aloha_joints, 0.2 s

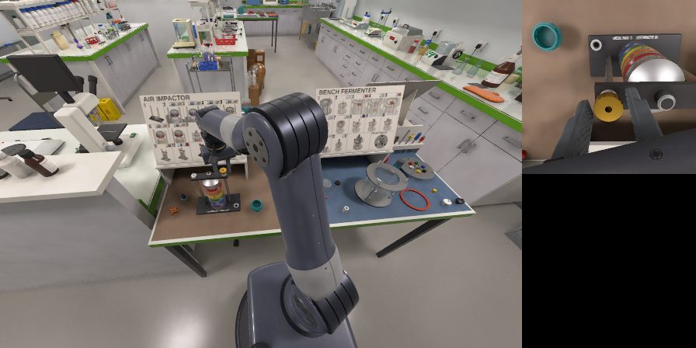R joints -30 35 73 0 72 -166, 490 245 245, 0 0 -100, -27 96 0, 37. Torso joints 528. Base. Head -6 49. Camera 19 146 751, 65 -7 -75, -11 -99 0
[-0.518, 0.607, 1.272, -0.003, 1.263, -2.894, 0.34, 0.528, 0.000, 0.000, 0.000, -0.106, 0.855]

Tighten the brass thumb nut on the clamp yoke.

[-0.519, 0.607, 1.272, -0.003, 1.263, -2.893, 0.34, 0.528, 0.000, 0.000, 0.000, -0.106, 0.855]
